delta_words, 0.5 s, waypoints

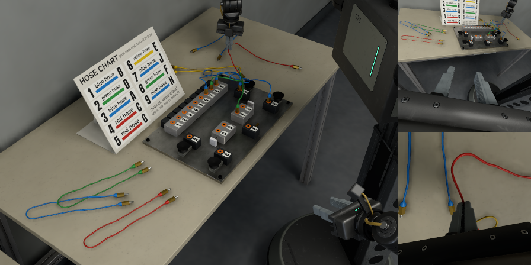R 147 1178 1879, 0 100 0, 97 0 -22, 2. L 310 903 751, -44 50 75, 86 0 50, 40. Base. Camera 1232, 1 67 74, 100 -1 0

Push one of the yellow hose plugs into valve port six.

R right 5 up 3 away 12 tipaway 0 close 2 L right 0 B500500500
